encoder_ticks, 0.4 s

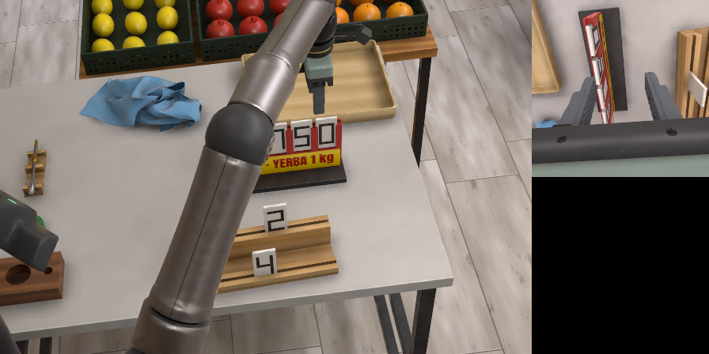R joints 42 40 18 60 -12 82 65, 570 -339 253, 0 0 -100, -100 2 0, 50. Torso joints 469. Camera -630 -139 1356, 68 -5 -74, -13 -99 -6
2527,2500,2258,2729,1912,2981,2791,50,469

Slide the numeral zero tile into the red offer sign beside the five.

done
